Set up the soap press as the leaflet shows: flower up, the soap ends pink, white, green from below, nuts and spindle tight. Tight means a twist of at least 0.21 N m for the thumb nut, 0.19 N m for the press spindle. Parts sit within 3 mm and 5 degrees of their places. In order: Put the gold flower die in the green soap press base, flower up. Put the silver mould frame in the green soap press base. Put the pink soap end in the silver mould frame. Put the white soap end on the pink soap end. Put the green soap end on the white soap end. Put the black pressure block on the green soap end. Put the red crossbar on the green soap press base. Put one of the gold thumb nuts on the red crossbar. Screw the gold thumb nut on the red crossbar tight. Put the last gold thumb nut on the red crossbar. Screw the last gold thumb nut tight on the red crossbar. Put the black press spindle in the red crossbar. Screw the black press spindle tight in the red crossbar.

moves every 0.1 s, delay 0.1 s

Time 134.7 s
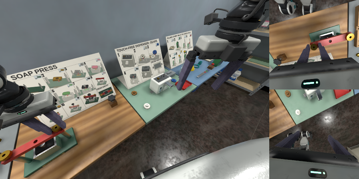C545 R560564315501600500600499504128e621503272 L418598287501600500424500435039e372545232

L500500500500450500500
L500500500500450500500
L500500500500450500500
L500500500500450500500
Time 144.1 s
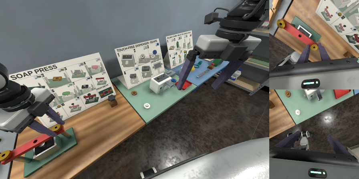C545 R560564315501600500600499504128e621503272 L420599290499600499493501600038e372545232

L500500500501471500500
L500500500500484500500
hold
hold
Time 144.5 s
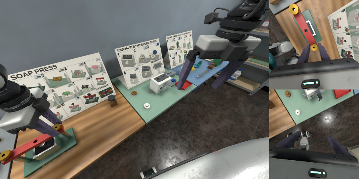C545 R560564315501600500600499504128e621503272 L419599290499600499465500594038e372545232

L500500500500500500462
hold
hold
hold
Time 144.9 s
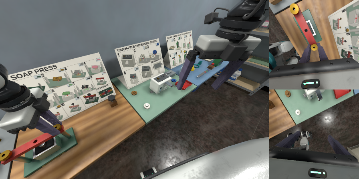C545 R560564315501600500600499504128e621503272 L419599290499600499465500594029e372545232

L500500500500504500500
L500500500500522500500
L500500500500541500500
L500500500500549500500
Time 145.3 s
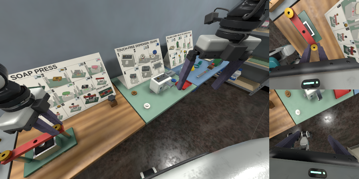C545 R560564315501600500600499504128e621503272 L420599290499600500497500600029e372546232

L500500500500550500500e500497500
L500500499500551500500
L500500499500551500500
L500500499500550500500
